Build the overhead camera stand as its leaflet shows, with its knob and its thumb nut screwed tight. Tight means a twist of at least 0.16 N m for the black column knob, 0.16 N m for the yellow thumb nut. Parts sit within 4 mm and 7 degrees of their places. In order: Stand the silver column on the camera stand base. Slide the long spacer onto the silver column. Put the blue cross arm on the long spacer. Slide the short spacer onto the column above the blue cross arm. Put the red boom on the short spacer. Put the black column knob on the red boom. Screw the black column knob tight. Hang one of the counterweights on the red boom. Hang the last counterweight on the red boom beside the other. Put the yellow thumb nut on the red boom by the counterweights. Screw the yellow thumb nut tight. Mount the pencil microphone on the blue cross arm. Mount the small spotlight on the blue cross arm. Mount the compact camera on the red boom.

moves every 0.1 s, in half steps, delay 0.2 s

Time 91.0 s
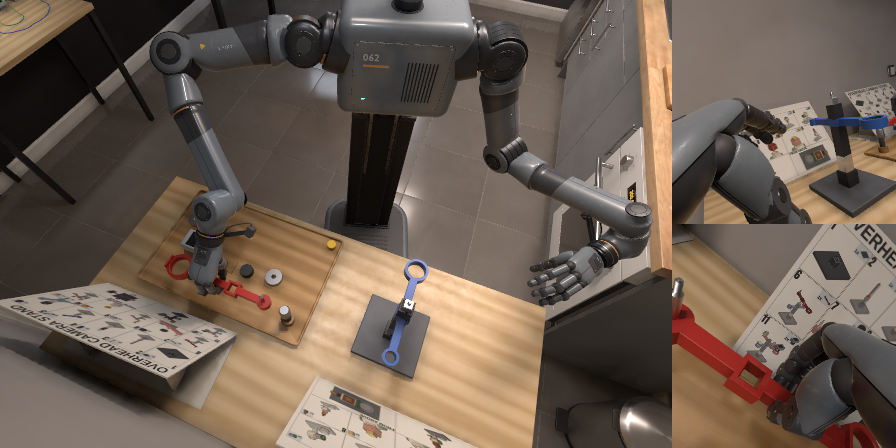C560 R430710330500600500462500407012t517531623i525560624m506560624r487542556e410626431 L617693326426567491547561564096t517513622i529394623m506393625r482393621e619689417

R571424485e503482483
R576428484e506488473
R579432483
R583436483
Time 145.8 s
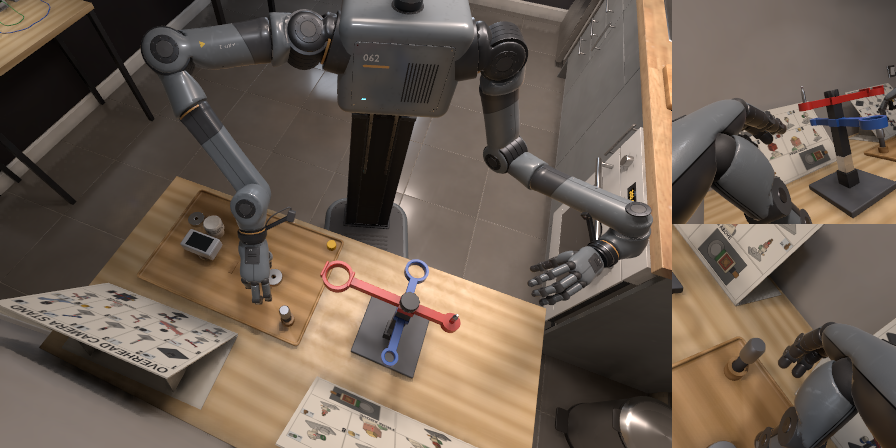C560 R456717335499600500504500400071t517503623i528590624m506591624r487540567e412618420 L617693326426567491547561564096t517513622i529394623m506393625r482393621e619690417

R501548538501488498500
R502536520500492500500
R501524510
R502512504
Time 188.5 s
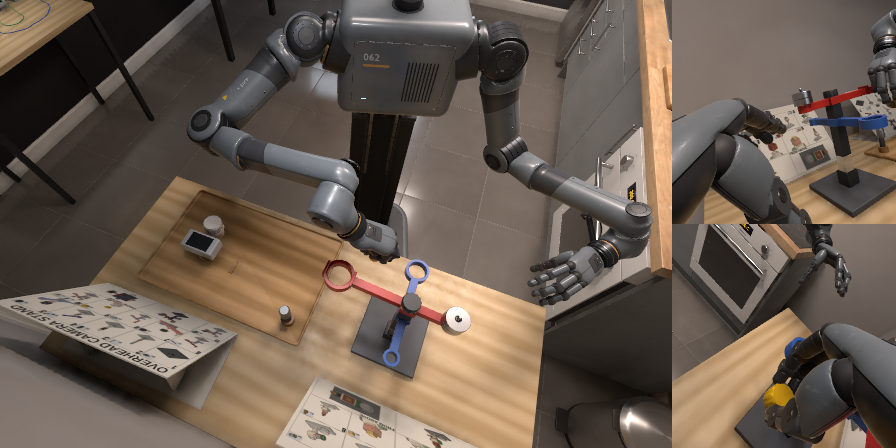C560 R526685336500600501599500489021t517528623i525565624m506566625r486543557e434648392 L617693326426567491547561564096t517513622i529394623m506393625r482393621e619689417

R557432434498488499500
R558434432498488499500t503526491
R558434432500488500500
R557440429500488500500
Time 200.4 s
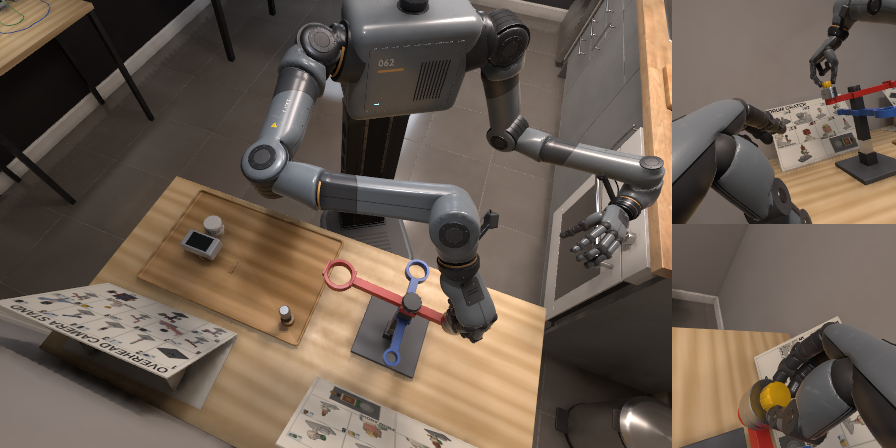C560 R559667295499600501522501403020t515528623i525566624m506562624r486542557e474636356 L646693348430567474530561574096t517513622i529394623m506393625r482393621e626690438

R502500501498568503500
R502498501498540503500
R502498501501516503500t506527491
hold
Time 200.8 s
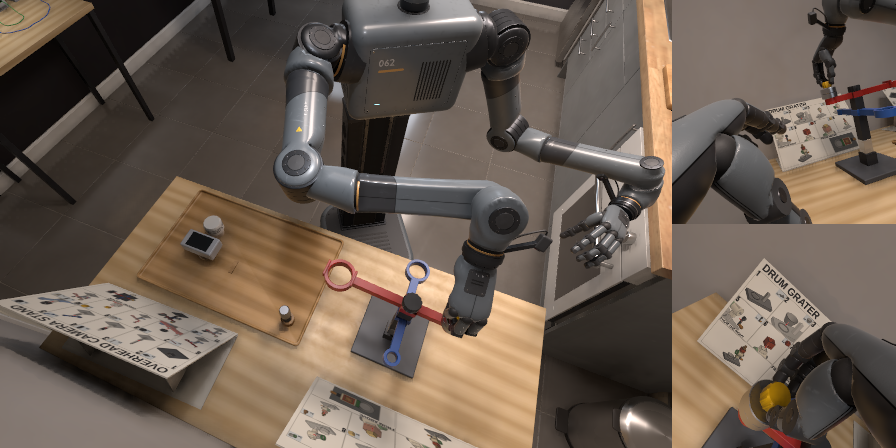C560 R559667296499600500463499407020t515528623i525566624m506562624r486542557e487636354 L646694348430567474530560574096t517513622i529394623m506393625r482393621e626690438

R503500499t506525492i499486496m500490496
Rt505517495i499490497m500494497
R503498499t502507498i500496499m500497499
R502496501500498500500t499500500i500500499m500501500
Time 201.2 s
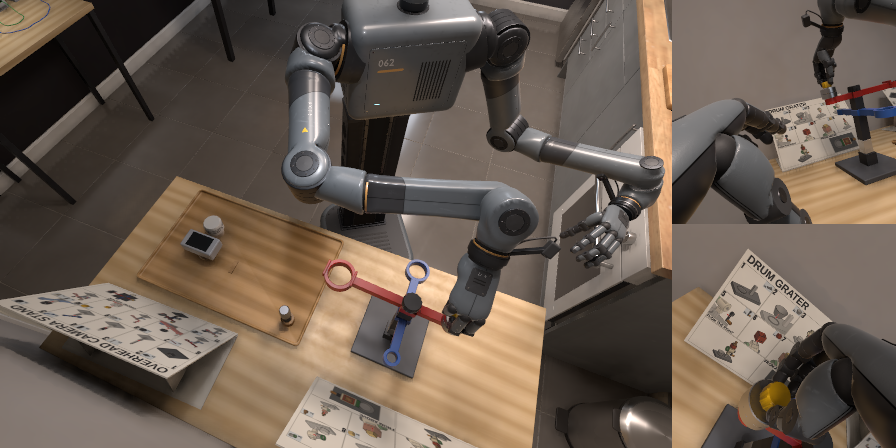C560 R559667296498600500459499409020t516528623i525566624m506562624r486542557e488635354 L646693348430567474530560574096t517513622i529394623m506393625r482393621e626690438

R502496501500482500500t499499500i500501500m500501500
R501496498500458500500t500499500i500501500m500502500
R499498497503430499500t500499500i500502500m500502500
R498500499504406498500t501497500i500504500m500505500e420496511
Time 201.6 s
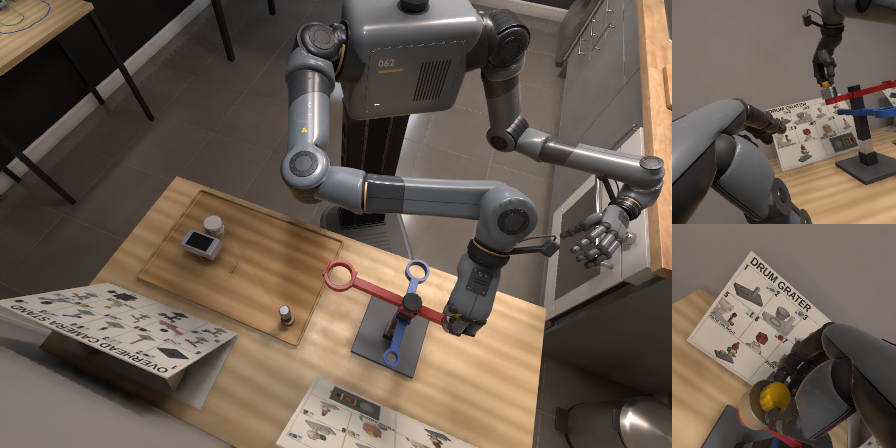C560 R559667296498600500469499405024t515525623i525568624m506564624r486542557e484635354 L646694348430567474530560574096t517513622i529394623m506393625r482393621e626690438

R497502498504394498500t501491500i501509500m500513500r500499505
R497502498504392498500t502491500i501507500m500513500r500498506
R497500498504394498500t501495500m500507500r500498507
R499500497504394498500r500499505
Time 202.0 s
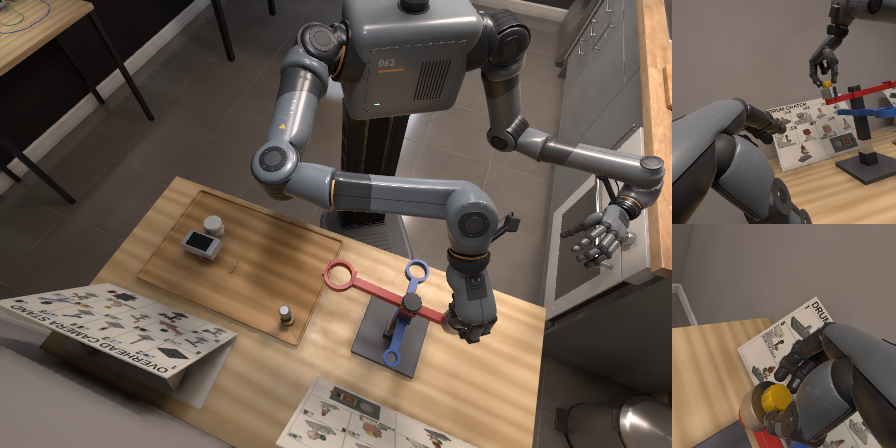C560 R560667295498600501547502412042t516518623i526576624m506576624r487541561e469635357 L646693348430567474530561574096t517513622i529394623m506393625r482393621e627690438

R499500497505396496500t500501500m500499500
R499500497505398496500r500500502
R501500498504394498500
R504500498505392499500
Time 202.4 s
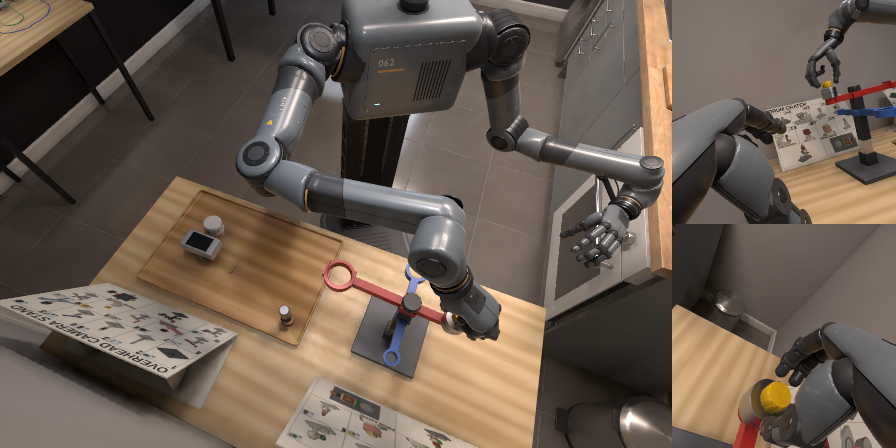C560 R559667295498600502596502471044t517517623i526577624m506577624r487540566e470633356 L646694348430567474530561574096t517513622i529394623m506393625r482393621e626690438

R504498500505406499500
R505500503504428498500
R502500504503454499500t500506500i499494500m500494500
Rt500511500i499489500m500489500
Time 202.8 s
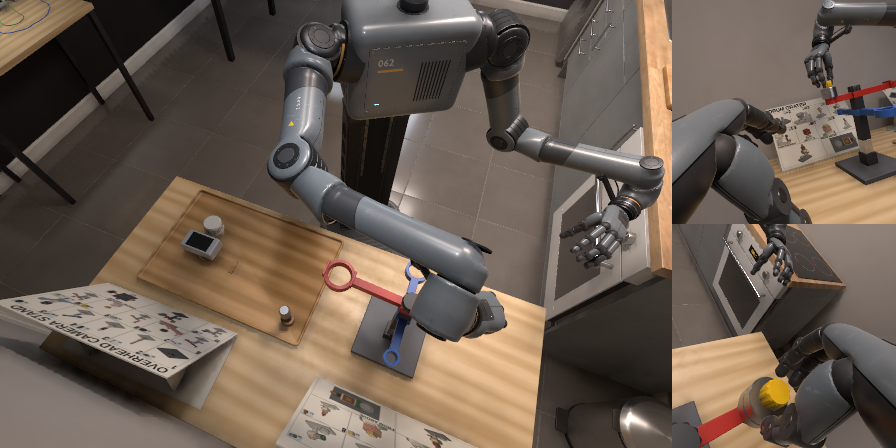C560 R560667294498600503594501533043t517517623i526577624m506577624r487540566e490628353 L646694348430567474530560574096t517513622i529394623m506393625r482393621e626690438

Rt500511500i499489500m500489500
Rt500504500i500496500m500496500
Rt501506498i500498499m500499499r500500499
Rt502516495i499493497m500495497r500500497
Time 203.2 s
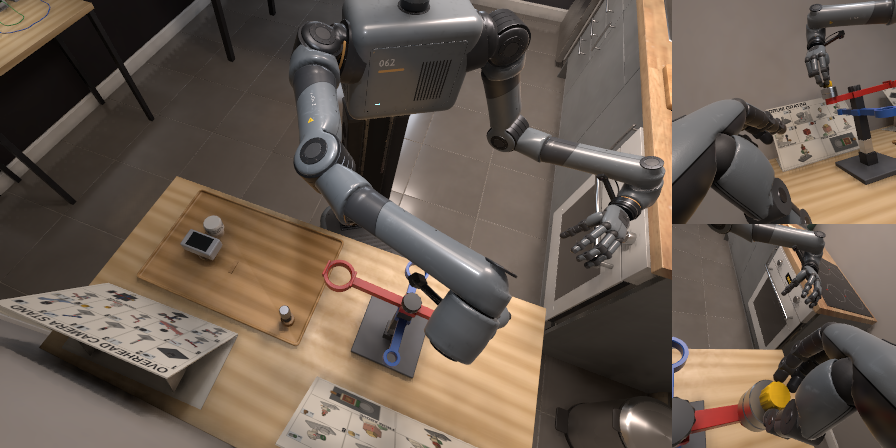C560 R560667295498600504589500546025t516526624i525568625m506566624r487540566e495626353 L646694348430567474530560574096t517513622i529394623m506393625r482393621e626690438

Rt503525491i499487496m500490496
Rm500492497r500500497
R500498500498514499500t503520494i499486497r500500497
R500498500497536501500t503515496i499488497m500495499r500500497
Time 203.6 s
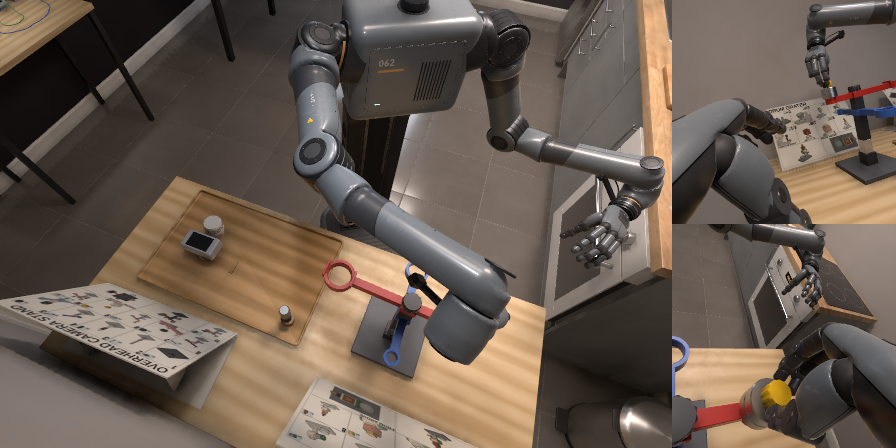C560 R560667295498600504589500546021t516529622i525568624m506564623r487540564e495626353 L646694348430567474530560574096t517513622i529394623m506393625r482393621e626690438

R499498502499564502500r500500497e408522507
R497498501497590501500r500500497
R497498501497604501500t503518495m500495498
R500500504497606501500t503521493i499487496m500494497r500501498
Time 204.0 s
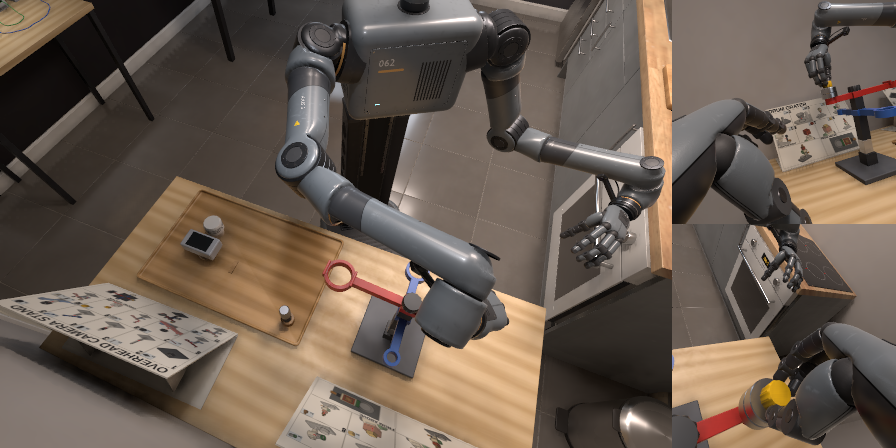C560 R560667294497600503600503502021t516528623i525567624m506563623r487540559e477631354 L646694348430567474530561574096t517513622i529394623m506393625r482393621e627690438

R501500505497604501500t503525491i499485495m500492496e458526517
R502500504497606501500i499485496m500492497r500501499
R502500501496610502500t504526491i499484496m500491497r500501499
R502498501496610502500t505526491r500501499
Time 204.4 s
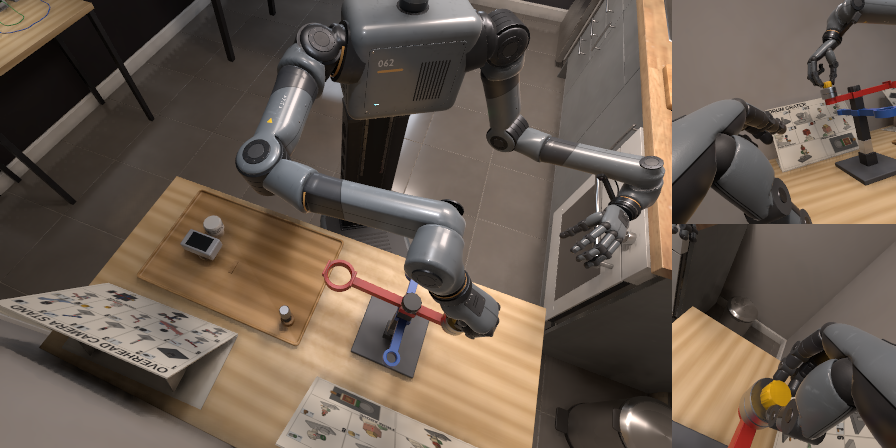C560 R559667295498600503578503438020t516528623i525567624m506563623r487541557e466635358 L646693348430567474530561574096t517513622i529394623m506393625r482393621e626690438

R502500501496610502500
R502500501495610504500e574496483
R502500501497598505500
R503498499498576503500
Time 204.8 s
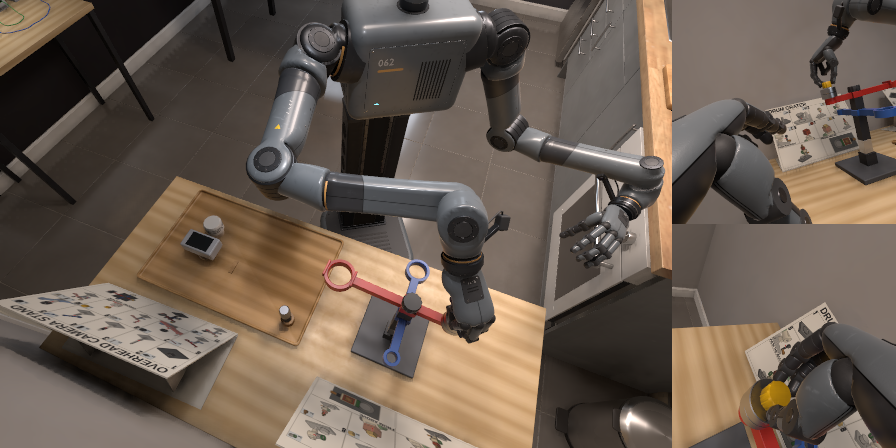C560 R559667296499600501508501400020t515528623i525567625m506563623r487542556e477636355 L646693348430567474530560574096t517513622i529394623m506393625r482393621e626690438

R502498501498548503500
R500498500499522502500
hold
hold
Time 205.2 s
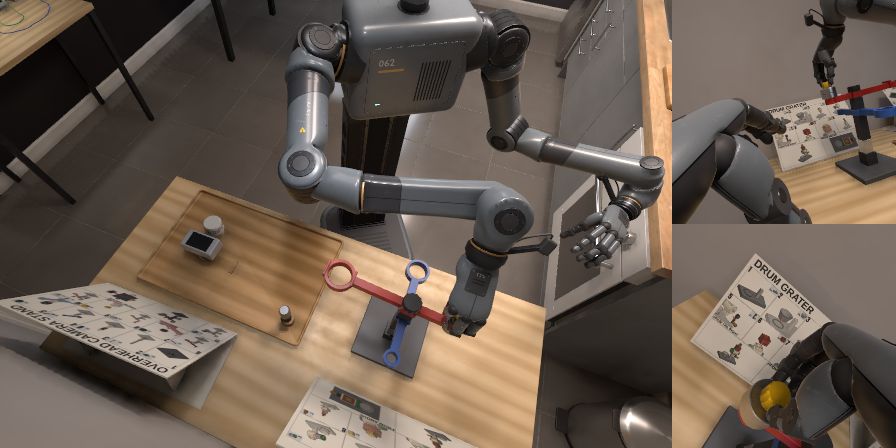C560 R559667296498600499461499408020t515528623i525567625m506563623r487542556e487636354 L646694348430567474530560574096t517513622i529394623m506393625r482393621e626690438

Rt506523493i499485496m500492497r500501500
Rt503512497i499492498m500496498
R502496501t499500500i500499500m500499500r500499500
R502496501502488501500t499499500i500501500m500501500r500499500e489490498
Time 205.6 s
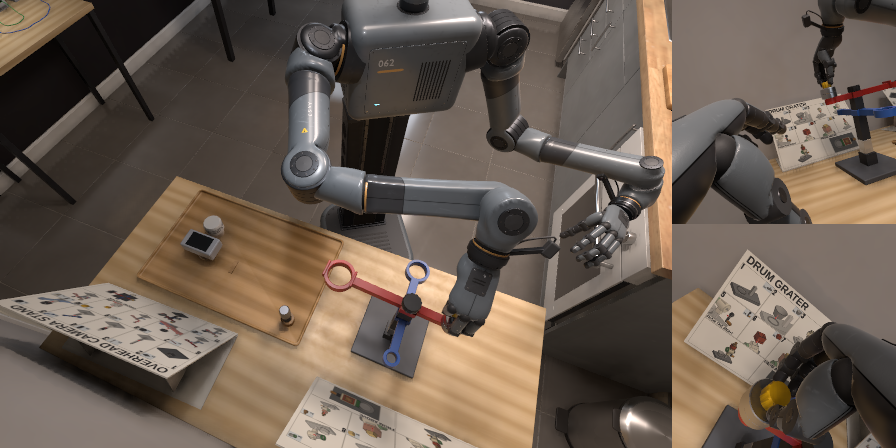C560 R559667296498600500459499409020t516528623i525567625m506563623r486543556e487636354 L646694348430567474530560574096t517513622i529394623m506393625r482393621e626690438

R501498498502466501500t499499500i500502500m500502500
R499498497503438499500t500499500i500502500m500503500
R498500499504412498500t500499500i500503500m500503500
R497502498504396498500t501492499i501507499m500510500r500499504e419500516
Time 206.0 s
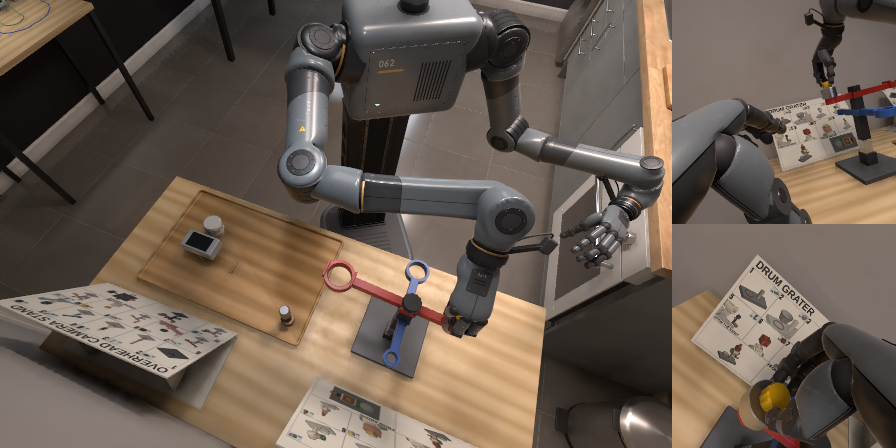C560 R559666296497600500477500403025t515525623i526569625m506565624r487542556e481635354 L646694348430567474530561574096t517513622i529394623m506393625r482393621e626690438

R497502498504392498500t501491500i501506500m500511501r500499505
R499500497505392496500t501493500m500508501r500499505
R501500498505394496500r500500506
R501500498502396497500t501500500r500500505
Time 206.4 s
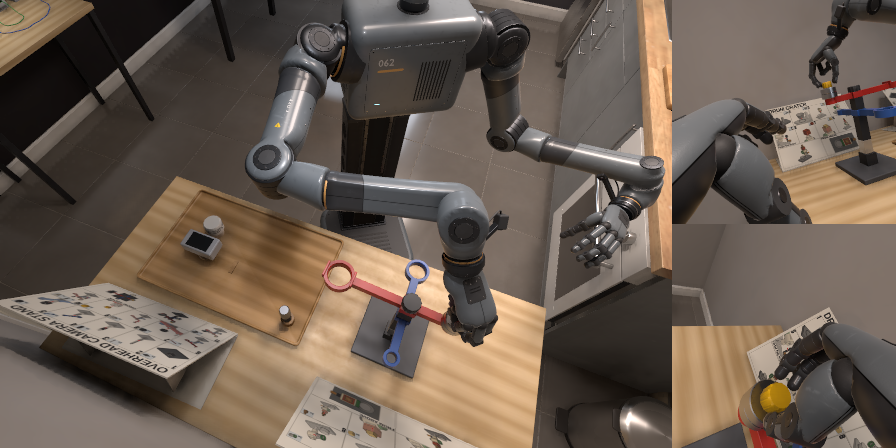C560 R559666295497600501551503414041t516518623i526576625m506575624r487541561e468634357 L646693348430567474530561574096t517513622i529394623m506393625r482393621e626690438

R499502497504398498500
R501502498505396496500
R503502499505394496500
R504500500504400498500
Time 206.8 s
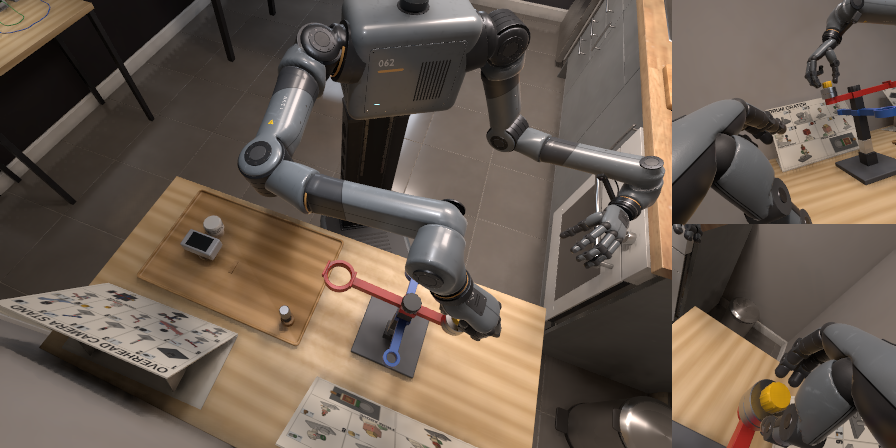C560 R559667295498600502599502485043t517517623i526576625m506577625r487541566e473632355 L646693348430567474530561574096t517513622i529394623m506393625r482393621e626690438

R505500503503418499500
R502500504504446500500t500504501i499495500m500495500
R500500504502474501500t500510501i499489500m500490500
Rt500512500i499487500m500488500
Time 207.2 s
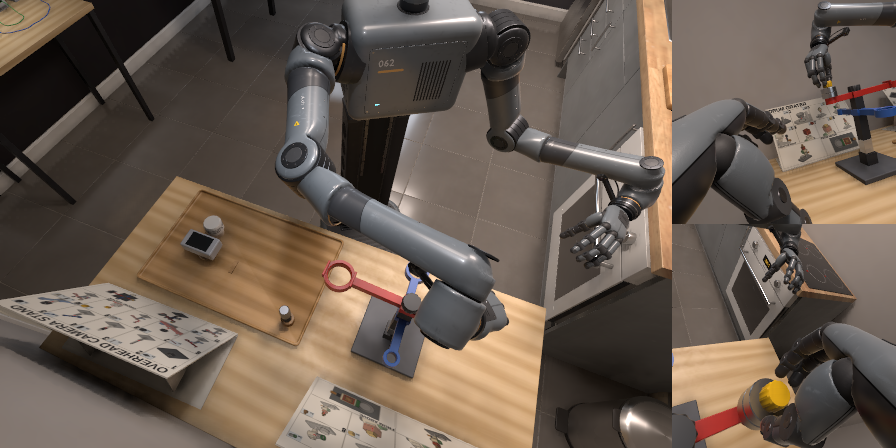C560 R560667294498600503592500540043t517517623i526576625m506577625r487541566e493627353 L646694348430567474530560574096t517513622i529394623m506393625r482393621e626690438

Rt500511500i499493500m500495500
Rt500499499i500498499m500494499
Rt501508498i499492498m500497499
Rt502518494i499486496m500492497r500500497
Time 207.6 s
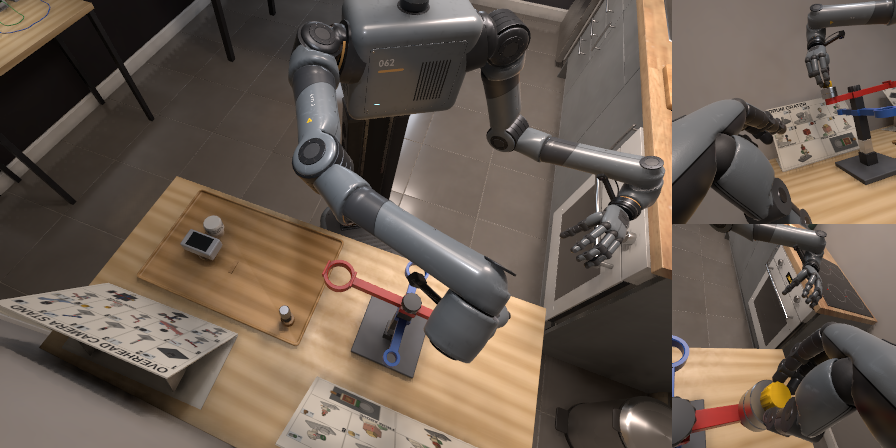C560 R560667295498600503589501546024t516526624i525568626m506566625r487541566e494626353 L646693348430567474530560574096t517513622i529394623m506393625r482393621e626690438

Rt503530490i499483495m500490495
R498498499500508500500r500500497
R498498499500530500500t504529490i499482494m500490496r500500497
R498498499499556502500t504523493i499485495m500492497e419520504
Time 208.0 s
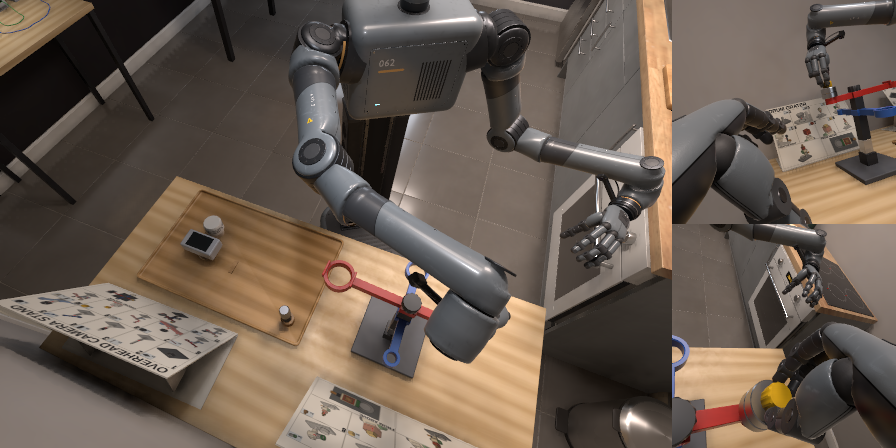C560 R560667295498600503589501545021t516527623i525566625m506562623r487541563e493627353 L646694348430567474530561574096t517513622i529394623m506393625r482393621e626690438

R497498501497584501500t504520494i499486496m500494498r500500497
R496498502497600501500t505523493i499485496m500492497r500500497
R498498503497602501500t505525492i499484495
R500500504497600501500t505527491i499483495m500490496r500501498e449518517
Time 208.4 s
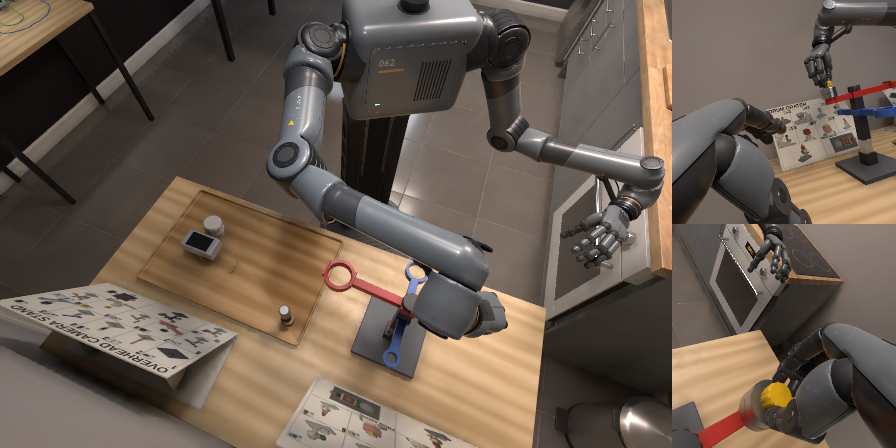C560 R560667294498600503600503498021t515527624i525566625m506563624r487541560e473631355 L646694348430567474530560574096t517513622i529394623m506393625r482393621e627690438

R501502503497600501500t505526491m500491496r500501498
R502500501496604502500t505525492i499484495e497518505
R499500502496606502500t505524492m500492497r500501499
R501500503496608502500t505523493i499485495
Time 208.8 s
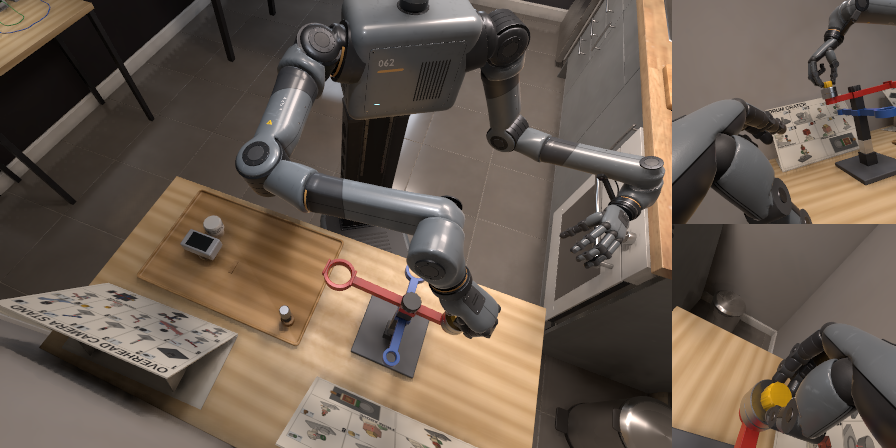C560 R559667295499600503571503429021t516527624i525566625m506563624r487542557e467635357 L646694348430567474530561574096t517513622i529394623m506393625r482393621e626690438

R502500501495610504500m500493497e567498483
R502500501495606504500e580486481
R500500500497588505500t504523493
R500500500498564503500
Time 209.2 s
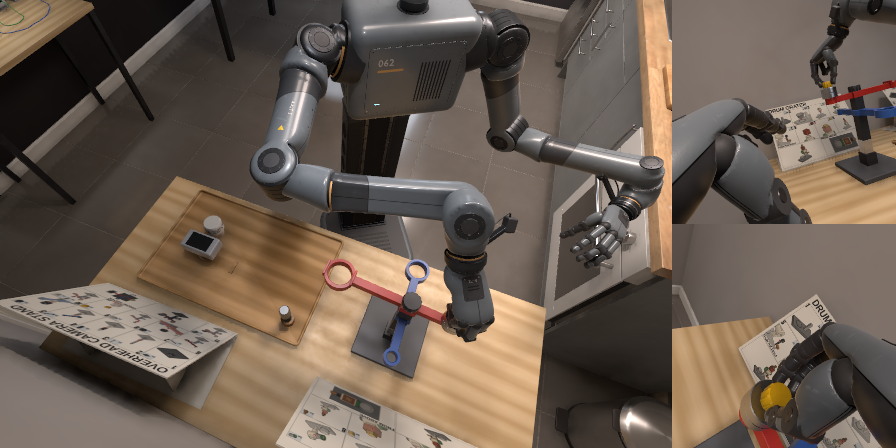C560 R559667296499600501498501400021t516527624i525566625m506562624r486543556e479635355 L646694348430567474530560574096t517513622i529394623m506393625r482393621e626690438

R500500500499534502500
R500498500501512503500
hold
R500500500t504517495i499488496m500496498
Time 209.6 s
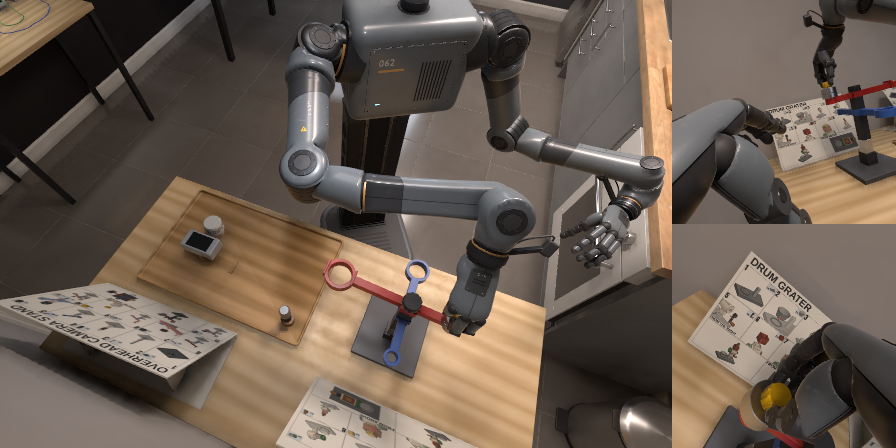C560 R559667296499600500460499408021t516527624i525565625m506562624r486543556e487635354 L646694348430567474530560574096t517513622i529394623m506393625r482393621e626690438

Rt503513497i499491498m500497499
R500498500t501504499i500497499m500499499
R500496500500496500500t500499500i500501500m500500499
R500496500501478498500t500499500m500501500
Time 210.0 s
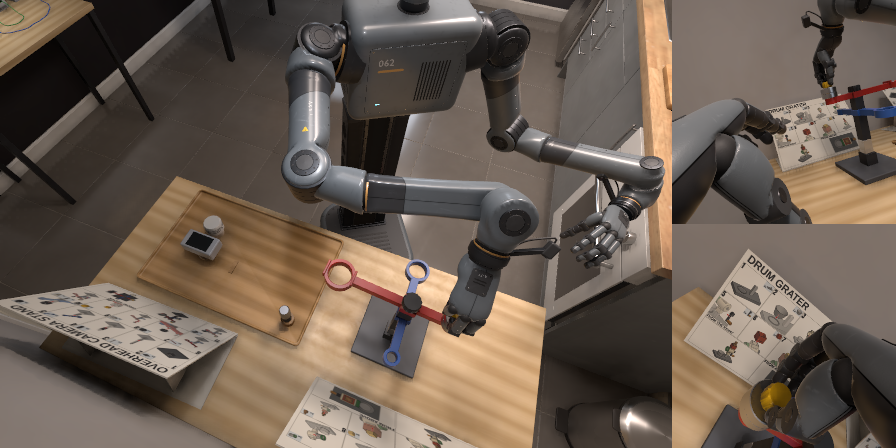C560 R559667296497600500460499409022t516526624i525566625m506563624r486543556e487635354 L646694348430567474530561574096t517513622i529394623m506393625r482393621e626690438

R500498500503454499500t500499500i500501500m500502500
R498500499503424499500t500498500i500502500m500502500e432494507
R497500498504402498500t500495500i501506500m500506501r500499502
R497500498504392498500t501490499i501510499m500512500r500499505
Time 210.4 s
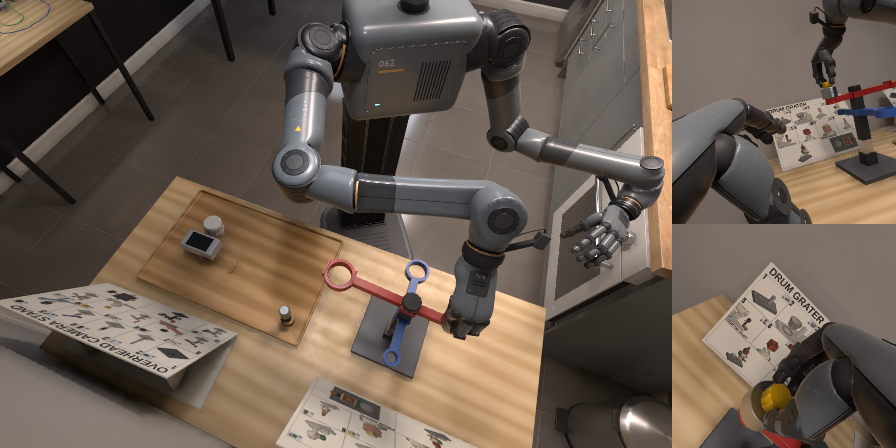C560 R560667296498600501492501400027t516524624i525568625m506566624r486543556e479634354 L646694348430567474530561574096t517513622i529394623m506393625r482393621e626690438

R498500499502392497500t501494500i501507500m500510501r500499505
R499500497503394495500i500504500r500499506
R500500496505396496500r500499505
R500498496504396498500t500501500r500499504
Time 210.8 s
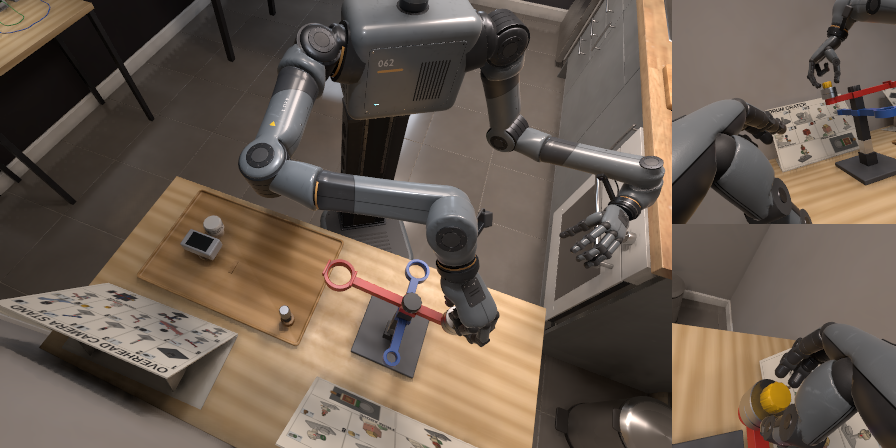C560 R559667295498600502574503432044t517516624i526577625m506577625r487541563e466634357 L646693348430567474530561574096t517513622i529394623m506393625r482393621e626690438

R503498499504396498500
R503500499504394498500r500500501
R503500499504394498500
R504500500505408499500
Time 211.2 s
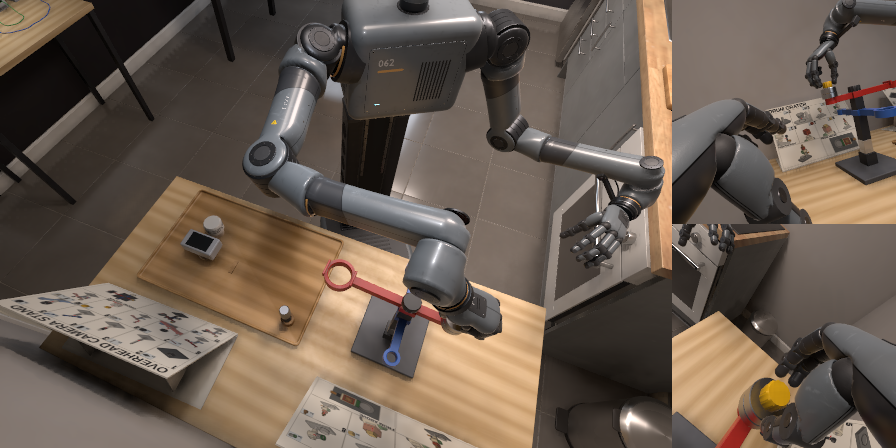C560 R559667294498600502600502505044t517517624i526577625m506577625r487540566e475632355 L646693348430567474530560574096t517513622i529394623m506393625r482393621e626690438

R505500503505432499500t500502500i500497500m500498500
R502500504503460499500t500507500i499491500m500492500
Rt500512500i499486500m500488500
Rt500512500i499493500m500488500
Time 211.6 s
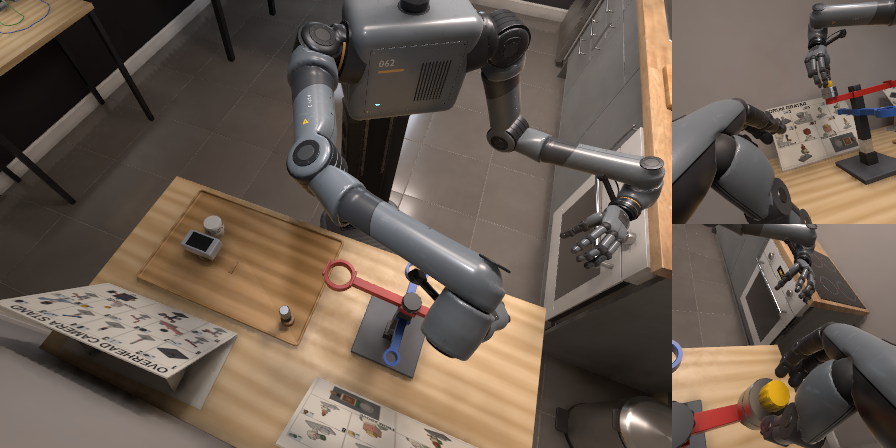C560 R561667295498600503589500546034t517521624i526571625m506572625r487540566e494626353 L646694348430567474530560574096t517513622i529394623m506393625r482393621e626690438

Rt500504500i499494499m500494500
R499500502t501502499i500494498m500499499
Rt502512496i499488497m500496497r500500498
Rt503524492i499485495m500491495r500500497
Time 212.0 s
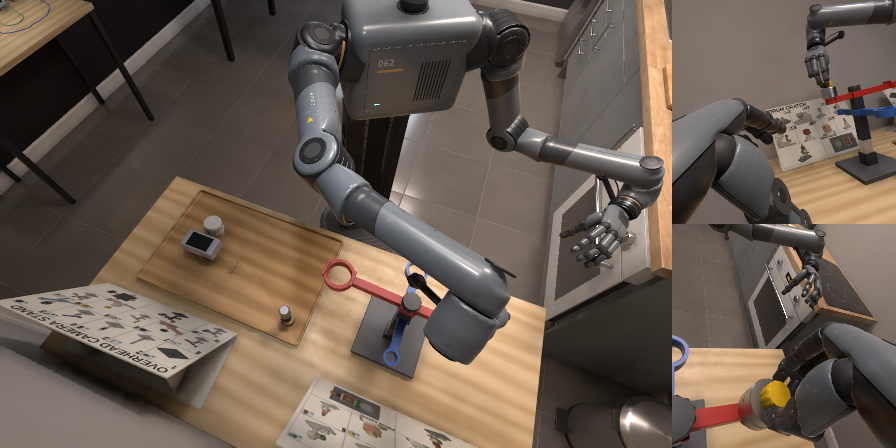C560 R560667295498600503589501546023t516525624i525566625m506564624r487540566e495626353 L646694348430567474530560574096t517513622i529394623m506393625r482393621e626690438

Rt503528490i499483494m500490495
R498498499500518500500i498481494m500491496r500500497
R498498499499542502500t504525491i499482494m500492497r500500497
R496498500497570501500t504518495i499486496m500495499e401524508
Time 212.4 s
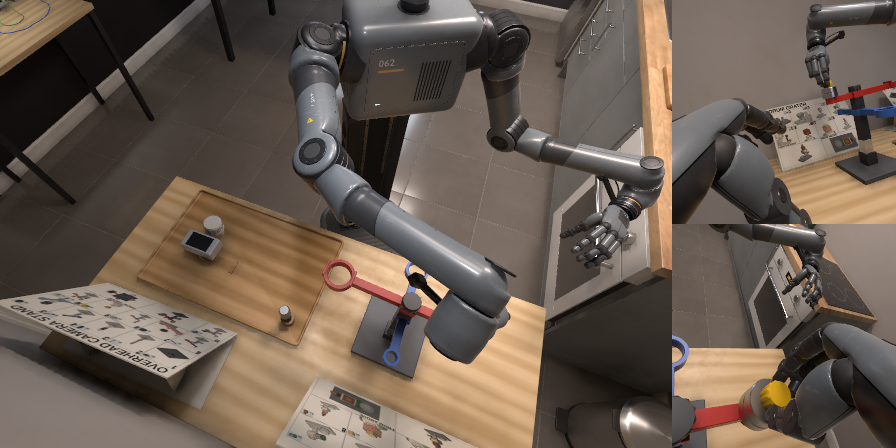C560 R560667295498600503591501541019t515528623i525566625m506561623r487540563e492627353 L646694348430567474530561574096t517513622i529394623m506393625r482393621e626690438

R495498501497594501500t504520494i499485496m500494498r500500497
R496498502497602501500t505523493i499484495m500493497
R500500504497602501500t505525492i499482495m500492497r500501497
R500500504496602502500t505525491e459518515
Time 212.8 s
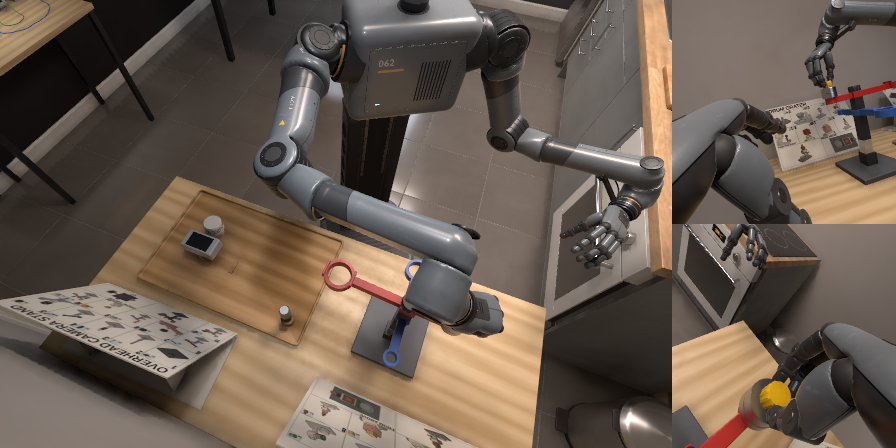C560 R559667295498600503595503469019t516528623i525566625m506561623r487540559e471631355 L646693348430567474530561574096t517513622i529394623m506393625r482393621e626690438

R501500503496602502500t505525492
R499500502495604501500t505523492i499483494r500501499
R499500502496606502500t505522493i499484495m500493497
R502500501496610502500t504521494m500494498r500501499
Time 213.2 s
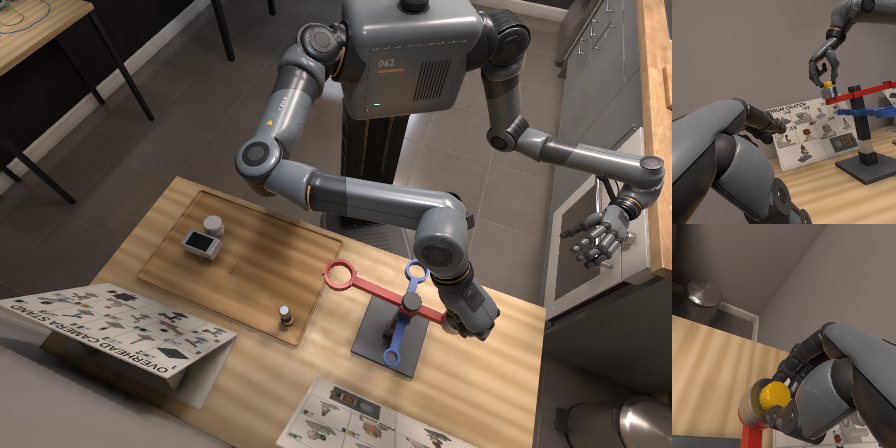C560 R559667295499600502547502412019t516527623i525566625m506561623r487542557e467634357 L646694348430567474530560574096t517513622i529394623m506393625r482393621e626690438

R503500502495610504500t504520494i499485495m500495498r500501499e577496482
R503500502497598505500
R502500501498576503500t504520494i499486496
R502500501498548503500
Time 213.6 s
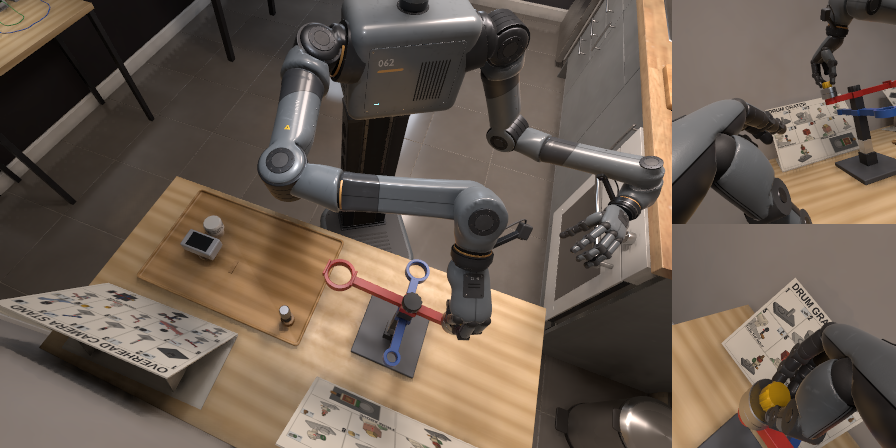C560 R559667296499600500474500404020t516527623i525565625m506561623r486543556e481635354 L646694348430567474530560574096t517513622i529394623m506393625r482393621e626690438

R503498499499522502500
hold
hold
hold
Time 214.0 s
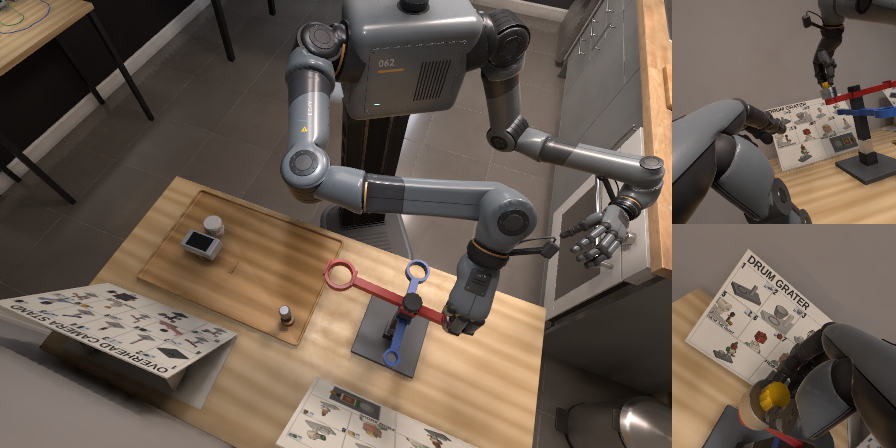C560 R559667296498600500459499409020t515527623i525566625m506561623r486543556e487635354 L646693348430567474530560574096t517513622i529394623m506393625r482393621e626690438

R503496499t503510498i499493498m500498499
R503494499502496501500t500499500i500499500m500499500 L502500501
R503494499502476501500i500501500m500501500e479492500
R503496499502452501500t500499500i500502500m500502500
R500498500503424499500t500499500i500502500m500503500
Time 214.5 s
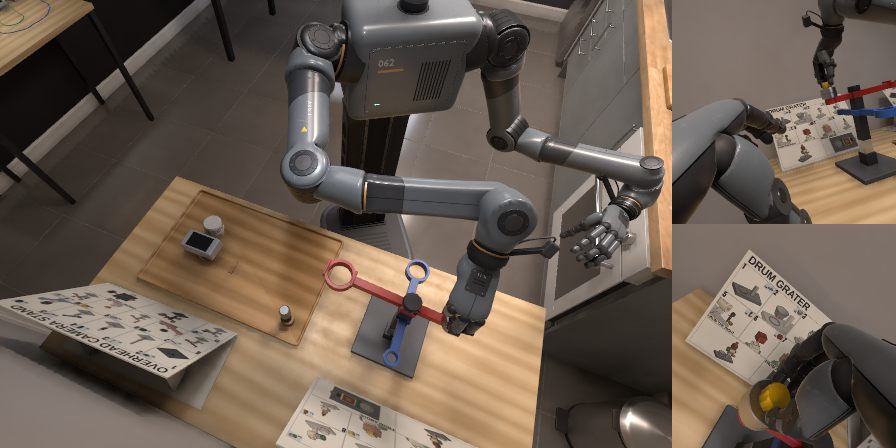C560 R559667296498600500466499406023t515525624i525567626m506562624r486543556e485634354 L646694348430567474530560574096t517513622i529394623m506393625r482393621e626690438

R498498499504402498500t500498500i500503500m500503500e419496513
R497500498504394498500t501492499i501508499m500510500r500499504 L498500499
R497500498504392498500t501491500i501509499m500513500r500497506
R498502499504394498500t501495500i501506499m500509500r500498507
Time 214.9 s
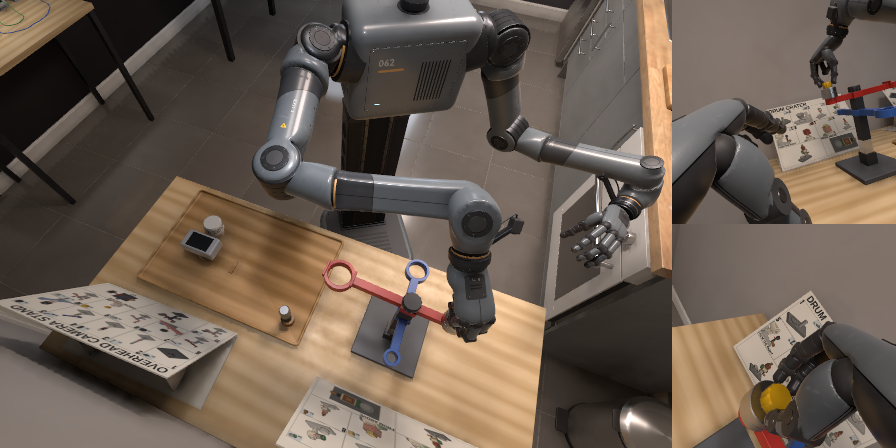C560 R559667296498600501542502409035t516520623i526573625m506570624r487542558e470634356 L646693348430567474530561574096t517513622i529394623m506393625r482393621e627690438

R499500497504396498500m500504501r500499506
R500500496504396498500r500500504
R502500497505396496500r500500503
R503502499505394496500
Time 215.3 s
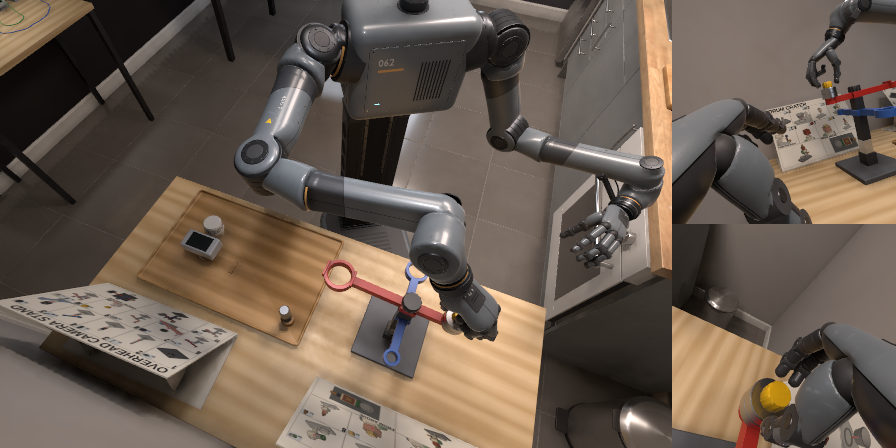C560 R559667295498600502594503466044t516516623i526577624m506577625r487540566e468632357 L646693348430567474530561574096t517513622i529394623m506393625r482393621e626690438

R504500500504394498500
R504500500503410499500
R503500502504430500500t501502500i500499500m500498500
R502500504504460500500t501507500i499493500m500492500
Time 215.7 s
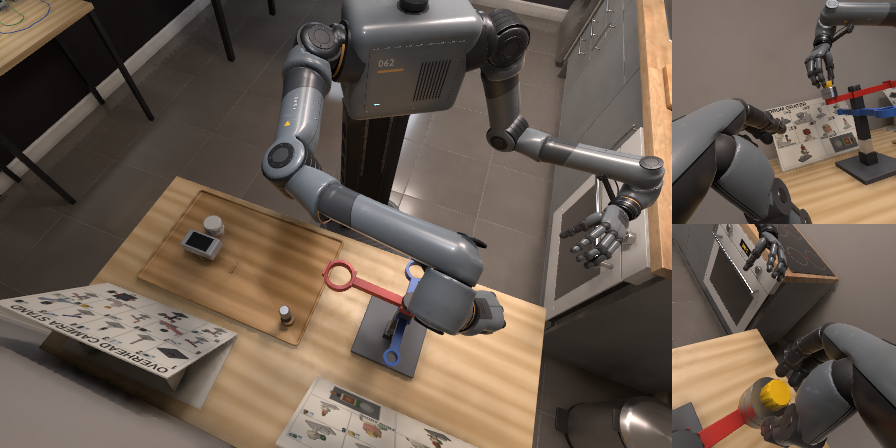C560 R560667295498600502594501535044t516517623i526577624m506577625r487540567e486629353 L646694348430567474530560574096t517513622i529394623m506393625r482393621e626690438

Rt500512500i499488500m500487500
R496500502t500511500i499489500m500488500
Rt500509500i500495500m500494499
Rt501501499
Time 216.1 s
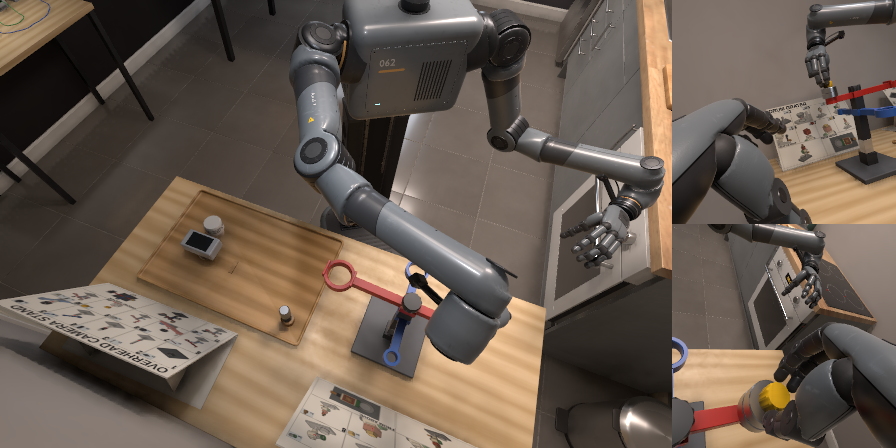C560 R560667295498600504589500546024t516525624i525567625m506565625r487540567e494626353 L646694348430567474530561574096t517513622i529394623m506393625r482393621e626690438

Rt502512496i499493498m500495497r500500498
Rt502519494i499489497m500491496r500500497
Rt502518495
R498500499497518501500t502518495i499488497m500492498r500500497
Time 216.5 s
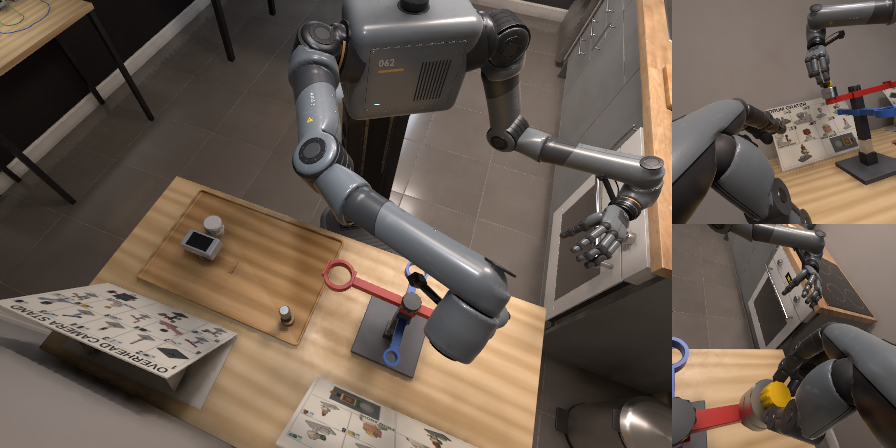C560 R560667295498600504589500546021t517527623i525567625m506563624r487540565e494626353 L646694348430567474530561574096t517513622i529394623m506393625r482393621e626690438

R498500499497542501500t502518495r500500497
R496498500497570501500r500500497e400522509
R494500499497594501500t503522493i499487496m500492496r500500497
R495500501497602501500t504525492i499486496m500491496
